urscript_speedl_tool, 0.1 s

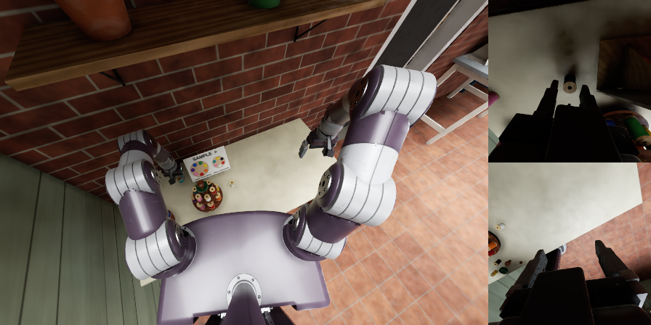R 296 611 406, 0 100 0, 100 0 10, 94. L -376 891 422, 0 100 0, 99 0 14, 43. Base. Camera 1743, 0 86 51, 100 0 0

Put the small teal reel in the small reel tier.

speedl(in_tool([0.000, 0.000, 0.000, 0.00, 0.00, 0.00]), a=5) # right
rq_move(0) # right
speedl(in_tool([-0.001, -0.002, 0.051, 0.00, 0.00, 0.00]), a=5) # left
rq_move(139) # left
set_base([0.000, 0.000, 0.00])
